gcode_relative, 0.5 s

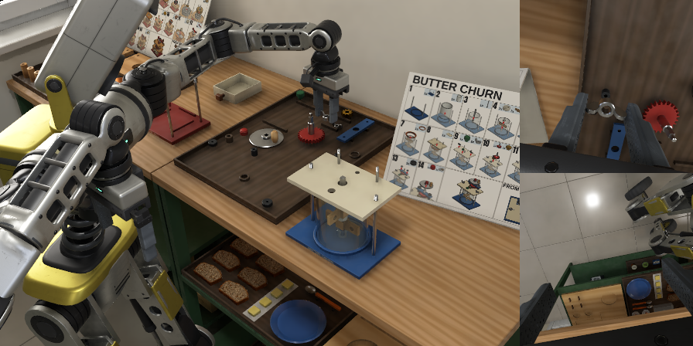R 249 -198 332, 0 0 -100, -91 41 0, 110. L 382 494 180, 0 0 -100, -88 48 0, 39. Base. Camera 756 -806 970, -33 75 -58, 93 35 -7

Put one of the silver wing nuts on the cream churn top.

T2 G91 G1 X3.2 Y-57.6 Z34.3 A0.1 B0.2 C17.9 S32.8
